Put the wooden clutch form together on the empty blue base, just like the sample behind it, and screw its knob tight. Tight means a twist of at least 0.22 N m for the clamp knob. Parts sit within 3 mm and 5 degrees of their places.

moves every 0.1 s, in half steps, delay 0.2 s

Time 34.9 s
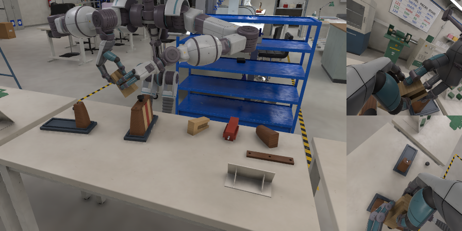C526 R437589529560579486424561523047t522524653i530591655m506592655e346542609 L443594527418555519522499598041t520471652i530411655m506410655e598555588

L514494498t501503500i500498500m500498500e508484506
R500498500 L532480495t502507500i500493500m500493499e520470516
R496498500500498500500 L552466489t501512501i500489500m500489499
R486500502498490504500 L578466484498502496500t501516501i500487500m500489500
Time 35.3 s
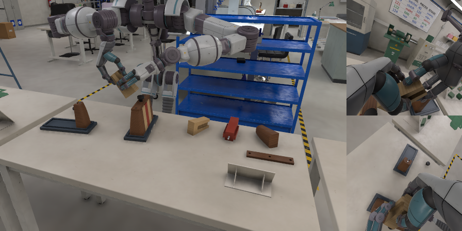C526 R437589528560579486424561523047t521523653i529590655m506591655e347542609 L445594526418555519522499598046t520474652i530408654m506408655e600552589

R476498501494480506500 L594470478496506494500i500489500m500490500
R462496497492472510500 L598486478492510492500t500510500i500490500m500491500
R454498497490466512500 L594506480492514490500t500509500i500491500m500490500
R452498497490464514500 L588518484490516488500
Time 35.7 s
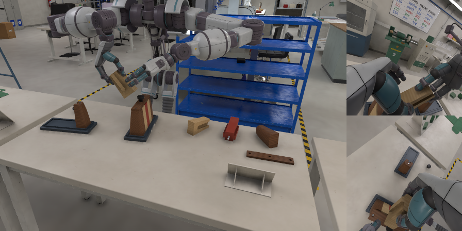C526 R433589528559580490421559514047t521523653i529590655m506591655e344541611 L461588523420557520524501597076t521490653i530394654m506395654e609544598

R452496497490464514500 L588520486488518488500
R452494497488462514500e472476521 L590520488488518486500
R448494499488458516500 L600524488486520484500
R440494501486454518500 L608526486486522482500
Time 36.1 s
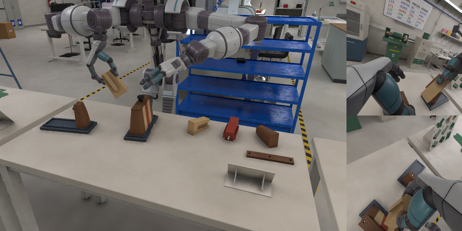C526 R423589528552586499415551489047t521523653i529590655m506591655e339537615 L479591520428565523535506593091t521498653i530387654m506386654e615542607

R436496501486452518500 L614526481484522482500
R436500499486452518500 L614526481484524482500
R434500499486452518500 L616528481484524482500
R436500501486450518500e455486547 L616528481484524482500
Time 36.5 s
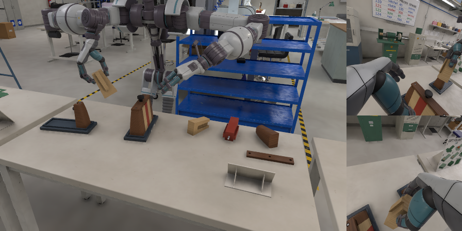C526 R411588528540592506418538457047t521523653i529590655m506591655e331534622 L502597517439575525549511586092t521498653i530386654m506386654e619541613

R436500503486450518500e455486549 L616526479484524482500
R438500505486452518500e455492551 L618524477484524480500
R436508505486452518500e455502553 L620530477486522480500
R436508501486450518500e457504557 L622534479486522480500
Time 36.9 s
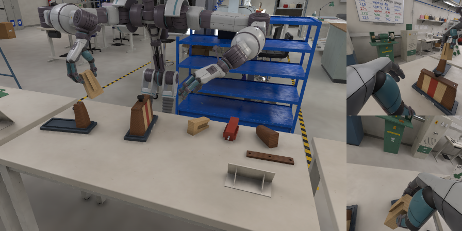C526 R397589529524597508435522427047t521523653i529590655m506591655e322532631 L526602513453585524564514575092t521498653i530386654m506386654e620540616

R434512499486450516500e459506557 L624538481484522480500
R436516499486452516500e461508559 L624538481484524480500
R446524503488460514500e467514551 L624540483486524480500
R462522505490468512500e475512541 L622532481484524480500
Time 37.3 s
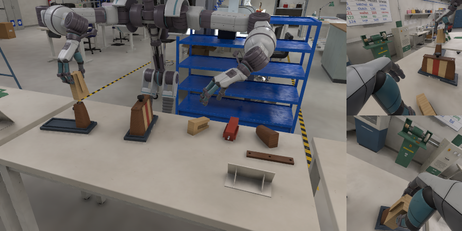C526 R383591529508600505463508407047t521523653i529590655m506591655e314533642 L552609508467592520577514563092t521498653i530386654m506386654e620540616

R480530502494480506500e485514524 L622536483484522480500
R494534500498490502500 L622540483486522478500
R502530496 L624536481486522478500
R506528498 L626534479484522480500
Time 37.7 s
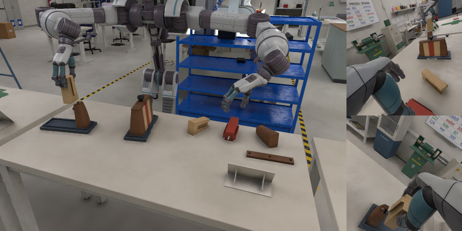C526 R376597529500600500482500402047t521523653i529590655m506590655e311536648 L577617505481597513587510548092t521498653i530386654m506386654e619542614

R506522500500500500500 L616530479486522482500
R504510500 L600526484488520482500
L570520488492514484500
L544514493494508488500
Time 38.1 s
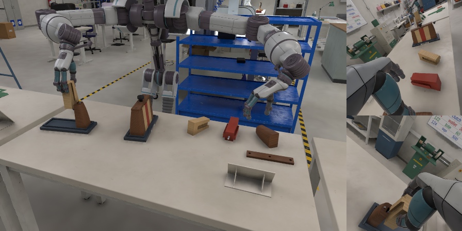C526 R377602529500600500483500401047t521523653i529590655m506590655e311538647 L602623501494600504594505533092t521498653i530386654m506386654e616545609

R500500502 L520508496
hold
hold
hold
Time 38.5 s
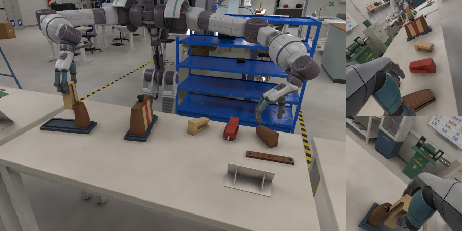C526 R377603529500600500483500401047t521523653i529590655m506590655e311538647 L611625499500600500596500528092t521498653i530386654m506386654e615546607

hold
R500498500
R500496500
hold
hold
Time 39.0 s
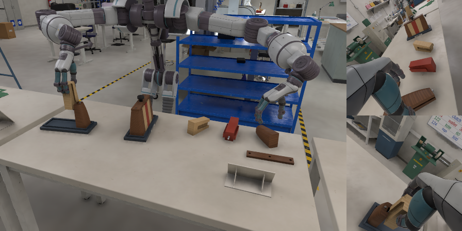C526 R377603529500600500483500402047t521523653i529590655m506590655e311538647 L611625499500600500596500528092t521498653i530386654m506386654e615546607

hold
R502500500
R504502498500500502500
R506506496500502504500
R506508496
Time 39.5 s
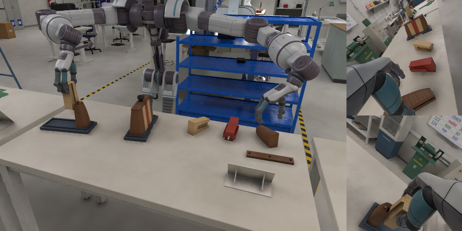C526 R377603529500600500483500402047t521523653i529590655m506590655e311538647 L611625499500600500596500528092t521498653i530386654m506386654e615546607

R504508498
R502508500
R500510500t504539489i500474493m500486496
R500512500
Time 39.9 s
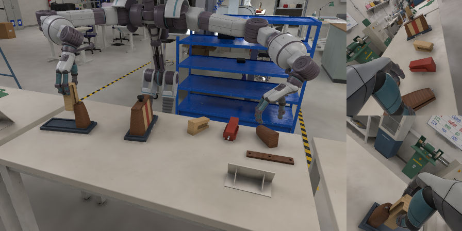C526 R378604528498600500482500402047t521523653i529590655m506590655e312539645 L611626499500600500596500528092t521498653i530386654m506386654e615546607

R500512498
R500510498
R500508500
R500504500
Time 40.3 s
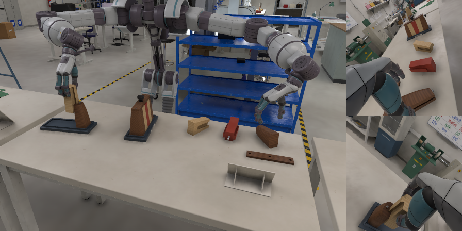C526 R378607528498600500482500402047t521523653i530590655m506591655e313541645 L611625499500600500596500528092t521498653i530386654m506386654e615546607

R500502500
hold
hold
R500510498
R502524498e502506498
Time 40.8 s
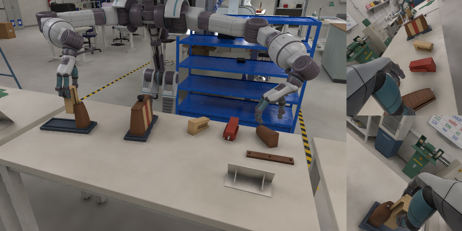C526 R378608528498600500482500402047t521523653i530590655m506591655e313541645 L611625499500600500596500528092t521498653i530386654m506386654e615546607

R500542498e502514498
R500550498e502520498
R502560502e502528500
R504556504e504528500
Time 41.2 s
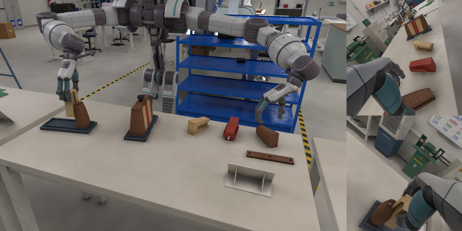C526 R378615527498600500482500402047t521523653i530590655m506591655e313544644 L611626499500600500596500528092t521498653i530386654m506386654e615546607

R504546502e504524500
R502538500e504520498
R500530498e502514498
R500518498
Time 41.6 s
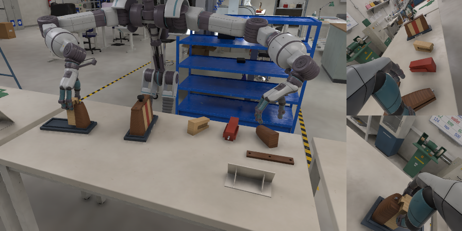C526 R379626528498600500482500402047t521523653i530590655m506591655e314549644 L611626499500600500596500528092t521498653i530386654m506386654e615546607

R502510500
R502506502
hold
hold
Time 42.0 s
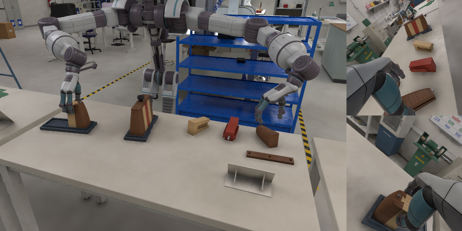C526 R379628528498600500482500402047t521523653i530590655m506591655e314550644 L611625499500600500596500528092t521498653i530386654m506386654e615546607

R502500500t503530493i500480495m500489497 L502528496t500498500i500503500m500502500
R502498500t501510499i500493499m500496499 L504556492500498500500t500494500i500506500m500505500e486516480
R500496498t500499500i500501500m500501500 L504578494t500491500i500509500m500509500
R500492498 L506580494500498500500t500489500i500510500m500510500
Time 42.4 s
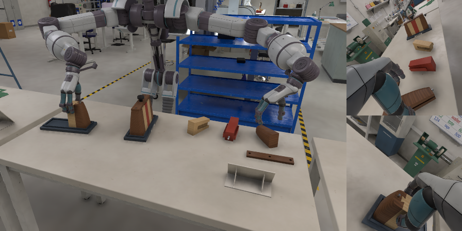C526 R379628528498600500482500402048t521522653i530590655m506591655e314550644 L611631499500600500596500529088t521496653i530389654m506388654e613548605

R498482500i500501500m500501500 L502574498500498500500t500489500i500511500m500511500
R498468500t500500499i500501500m500501500 L500558498t500489500i500511500m500511500
R498446500t500498500i500503500m500503500 L500536498t500490500i500511500m500511500
R500434502t500494500i500506500m500506500e494464502 L500522498t500491500i500511500m500511500
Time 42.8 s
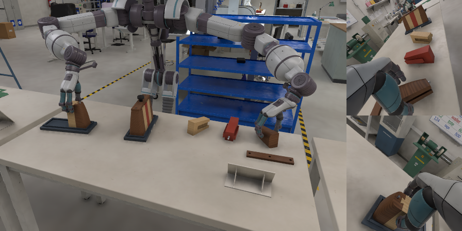C526 R379625528498600500482500402051t521520653i530592655m506592655e314549644 L611645498500600501595500530061t522483653i530402654m506401655e609554601

R502438502t500493500i500508500m500509500e496464502 L500510498t500491500i500511500m500511500
R500458500t500492500i500510500m500510500 Lt500491500i500511500m500511500
R498478500t500492500i500511500m500511500 Lt500499500i500501500m500498500
R498494500500500500500t500491500i500511500m500511500 Lt501488497i500506498m500503498
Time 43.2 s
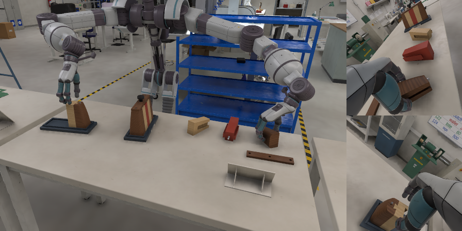C526 R379613528498600500482499402067t521514653i530600655m506601655e313543645 L611648497500600500595500530041t522475654i530415655m506413655e608556600

Rt500490500i500511500m500511500 Lt502473493i499515495m500508496
Lt503463488i499523492m500513495
hold
Lt503464489i500524493m501514496
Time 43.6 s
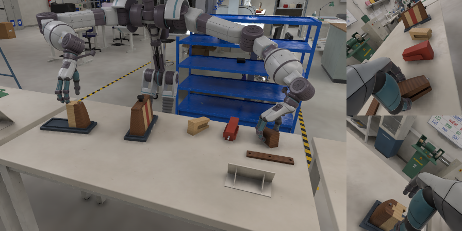C526 R379612528498600500482499402091t521503653i530614655m506614655e313543645 L611648497500600500595500530038t522472653i530415654m505413654e608556600

hold
R500502498
hold
hold
hold
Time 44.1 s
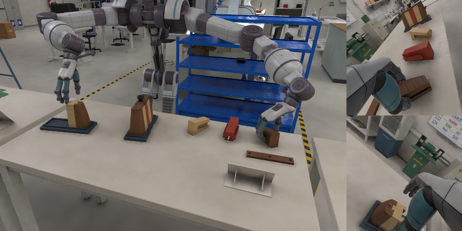C526 R378612528498600500482499402094t521501653i530615655m506615655e313543645 L611648497500600500595500530037t522472653i530416654m506414654e608556600

R510490502498492500500 L500486502
R522478506496482498500 L498468502
R538456515490470494500 L494436502
R551440523488460492500e481480530 L484414502502498504500
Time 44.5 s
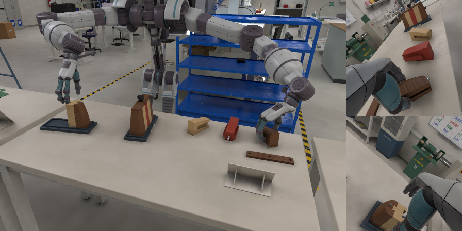C526 R381611528499600498488498401094t521501653i530615655m506615655e312542646 L611646497500600500595499530037t521472653i530416654m506414654e609554601

R557430525484452492500e483476530 L464400509506496506500
R561430523484448490500e485476526 L440400511508494508500
R564432521486446490500 L424402514512494510500
R564430521486448490500 L416404512514492512500
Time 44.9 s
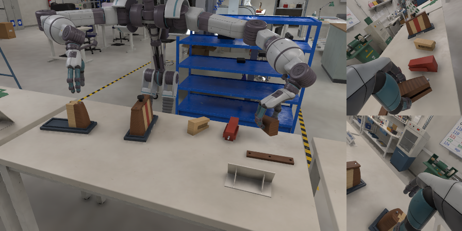C526 R392597532505599489519488403094t521501653i530615655m506615655e309538651 L604627499497600503595501532037t521472653i530416654m506414654e615546607

R569424522484448488500 L414404512516492514500
R571426524484446488500 L416406514516492514500
R569430524484446490500 L412414514516492514500
R564432521486448490500 L408422512516490514500
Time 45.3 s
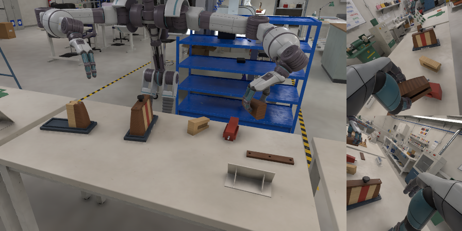C526 R406583536516597482552476418094t521501653i530615655m506615655e308535653 L587608502489599513592505538037t521472653i530416654m506414654e617542611

R558436517488452490500 L398440512518490516500
R550442513488456490500e512520478 L390456514518488518500e498492496
R536460509492468492500 L382474517520488518500
R522478506496480494500 L380482519520488518500
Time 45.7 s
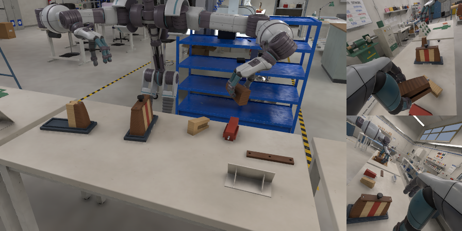C526 R419569540528594479574465442094t521501653i530615655m506615655e309537650 L566595506479595524589508545037t521472653i530416654m506414654e617540611

L374488521520488518500t505464488
R504498502 L370488523520488520500
R500498500500500500500 L371488525520486520500
R500500500 L373490525520486518500
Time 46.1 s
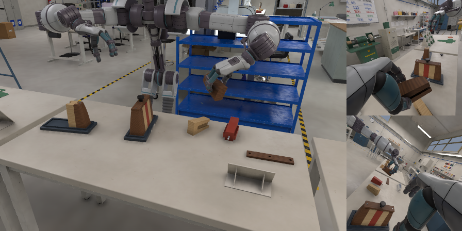C526 R422567541532593480578462450094t521501653i530615655m506615655e310539648 L540592510466587535584511554037t522472653i530416654m506414654e616541609

L377496525520486518500e488506482
L375500525520488520500e486508478
L375502525520488520500
L375510525520486518500
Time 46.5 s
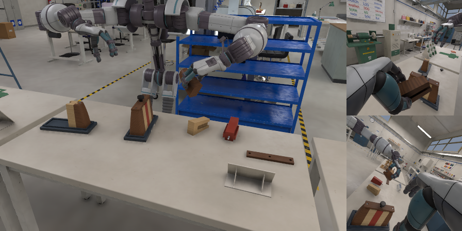C526 R422566541532593480578462450094t521501653i530615655m506615655e311539648 L514589516452577543577512563037t522471653i530416654m506414654e614543605

L376506521520486518500
L378510521520486518500
L378516523520486518500e471526467
L379518525520486518500e469526467
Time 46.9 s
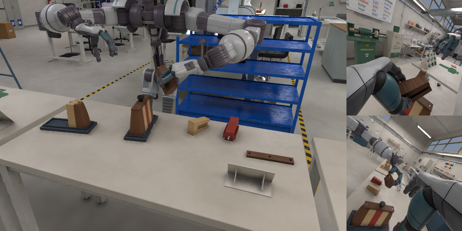C526 R422566541532593480578463450094t521501653i530615655m506615655e310539648 L488591521441563549570510571037t522471653i530416654m506414654e609548599

L377518525520486518500e463530465
L375518525520486518500e459544465
L373520525520486518500e453566467
L375524525520486518500e447578467
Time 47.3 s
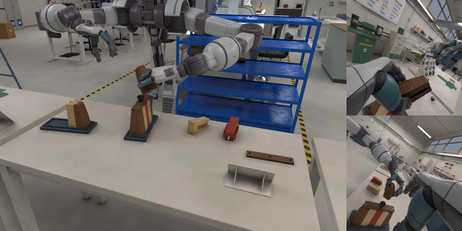C526 R422566541532593480578463450094t521501653i530615655m506615655e311539648 L463593526429548552562507578037t522471653i530416654m506414654e602554592

L384522521518488518500i499525492e447578473
L400520518514488514500e449562477
L428516514510490510500e464542483
L456506509506494506500e478520488
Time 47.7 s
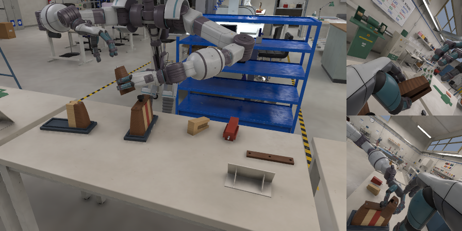C526 R422567541532593480578463450094t521501653i530615655m506615655e311539648 L439597530421533552555502583037t522471653i530416655m506414654e591569586

L482504502e490508494
L496498500500498502500e496502498
hold
L500502500
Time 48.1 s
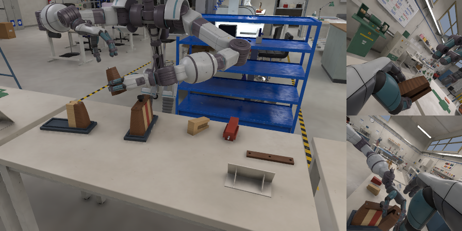C526 R422566541532593480578463450094t521501653i530615655m506615655e311539648 L433597531419529551553501585037t522471653i530416655m506414654e588571584

hold
hold
hold
L500500500
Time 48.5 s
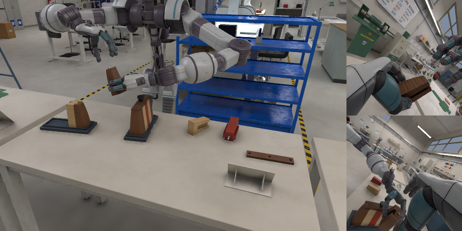C526 R422567541532593480578463450094t521501653i530615655m506615655e311539648 L433598531419529550553502585037t522471653i530416655m506414654e588571584

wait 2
R506524494502502498500t500504500i500498499m500497499
R514550488502504496500t500508500i500495499m500493499
R520574486504504496500t500511500i500492500m500491500e510532488
R522574488502504496500t500511500i500490500m500490500e510530488
R524564487t500511500i500489500m500489500e512526486
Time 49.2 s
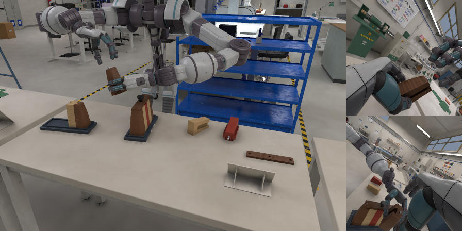C526 R423571540533593481577462448088t521505653i530612654m506612654e311542647 L433598531419529550553502585037t522471653i530416655m506414654e588572584

R522554492t500510500i500489500m500489500e512526486
R514532494t500509500i500489500m500489500e508514490
R508520498t500509500i500489500m500489500
R504512498t500509500i500489500m500489500
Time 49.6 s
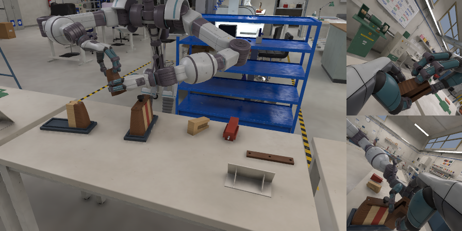C526 R428585537534592481575461447058t521519653i530598654m506597654e314548644 L433598531419529550553502585037t522471653i530416655m506414654e588571584

Rt501503500i500497500m500499500
Rt502519496i499490497m500497498
Rt503533491i499481495m500493497
Rt503537489i499477494m500490496
